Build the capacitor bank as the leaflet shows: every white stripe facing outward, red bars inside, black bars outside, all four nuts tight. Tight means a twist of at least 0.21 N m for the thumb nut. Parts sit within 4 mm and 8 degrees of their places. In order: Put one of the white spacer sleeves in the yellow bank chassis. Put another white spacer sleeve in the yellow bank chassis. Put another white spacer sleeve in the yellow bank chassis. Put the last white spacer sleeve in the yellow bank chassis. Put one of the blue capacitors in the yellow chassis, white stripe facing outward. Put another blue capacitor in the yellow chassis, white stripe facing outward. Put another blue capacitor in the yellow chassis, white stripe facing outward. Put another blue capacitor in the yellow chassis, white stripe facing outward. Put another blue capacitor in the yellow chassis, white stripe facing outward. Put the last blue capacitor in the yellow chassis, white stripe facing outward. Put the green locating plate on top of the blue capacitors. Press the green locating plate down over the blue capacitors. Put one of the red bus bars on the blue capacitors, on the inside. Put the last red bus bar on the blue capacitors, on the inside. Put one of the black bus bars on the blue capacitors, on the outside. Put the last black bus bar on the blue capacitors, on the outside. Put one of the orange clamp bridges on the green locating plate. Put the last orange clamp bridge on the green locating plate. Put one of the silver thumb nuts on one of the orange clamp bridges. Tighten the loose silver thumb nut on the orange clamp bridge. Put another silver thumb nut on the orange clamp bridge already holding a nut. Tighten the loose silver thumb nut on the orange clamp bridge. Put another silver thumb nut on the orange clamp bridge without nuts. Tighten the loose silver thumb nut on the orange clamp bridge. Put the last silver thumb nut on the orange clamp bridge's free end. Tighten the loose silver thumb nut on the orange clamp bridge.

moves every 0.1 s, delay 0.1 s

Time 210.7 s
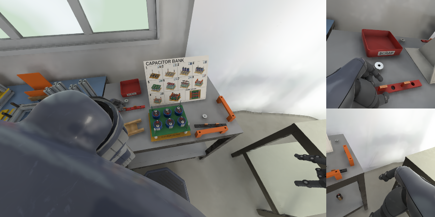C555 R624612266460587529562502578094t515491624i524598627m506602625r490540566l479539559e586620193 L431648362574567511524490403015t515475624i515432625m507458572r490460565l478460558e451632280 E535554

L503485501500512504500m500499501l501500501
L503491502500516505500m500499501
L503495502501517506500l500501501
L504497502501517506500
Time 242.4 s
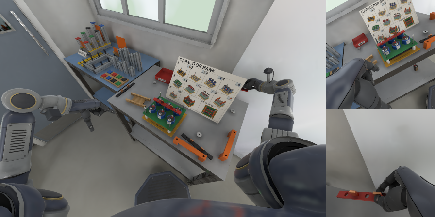C553 R627626395440571537557505582000t515539624i517554626m506545563r490543556l478542551e603598287 L430606315521597486440501420068t515510624i515397625m507457574r490459565l479461559e386604243 E491553

R499482499e499479502 L499484499e502482499
R500490498e498486502 L499492498e503489498
hold
hold
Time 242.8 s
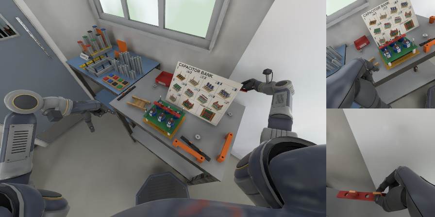C553 R627628395440571537557505582000t515539624i517554626m506545563r490543556l478542551e603598287 L430608314521597486440501420068t515510624i515397625m507457574r490459565l479461559e387605242 E491553

R499498499t506521492 L500499499
hold
hold
B501502496
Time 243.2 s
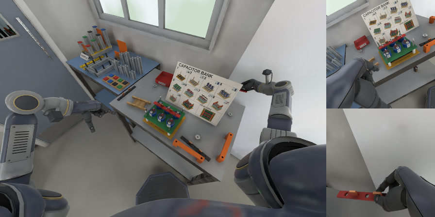C553 R627628395440571537557505582000t516539624i517554626m506545563r490543556l478542551e603598287 L431608314521597486440501420068t515510624i515397625m507457574r490459565l479461559e387605242 E491553

B503506486
B505512474
B508517463
B510521453
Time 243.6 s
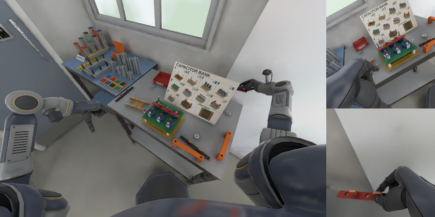C553 R626628395440571537557505582000t516539624i517554626m506545563r490543556l478542551e602598286 L430608315520597486440501420068t515510624i515397625m507457574r490459565l479461559e385605245 E491553

B512525443
B514528436
B516531430
B517533426
